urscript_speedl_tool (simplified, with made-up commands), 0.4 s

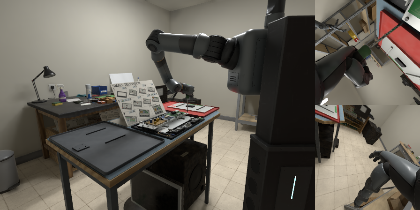R 983 187 1140, 0 100 0, -20 0 98, 96, tips 17 -26 116, 31 121 114, 6 122 115, -20 122 111. L 230 186 1291, 13 15 98, -97 -16 16, 0, tips 23 -35 94, 25 -43 67, 6 -39 65, -13 -36 59. Base. Camera 370, 0 22 98, 100 1 0

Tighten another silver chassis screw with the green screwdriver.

right: speedl(in_tool([0.000, 0.000, 0.000, 0.00, 0.00, 0.00]), a=5)
right: rq_move(0)
right: set_thumb([0.000, 0.000, 0.000])
right: set_index([0.000, 0.000, 0.000])
right: set_middle([0.000, 0.000, 0.000])
right: set_ring([0.000, 0.000, 0.000])
left: speedl(in_tool([0.008, 0.048, -0.002, -0.67, 0.12, -0.10]), a=5)
left: rq_move(255)
left: set_thumb([0.000, 0.000, 0.000])
left: set_index([0.000, 0.000, 0.000])
left: set_middle([0.000, 0.000, 0.000])
left: set_ring([0.000, 0.000, 0.000])
set_base([0.000, 0.000, 0.000])
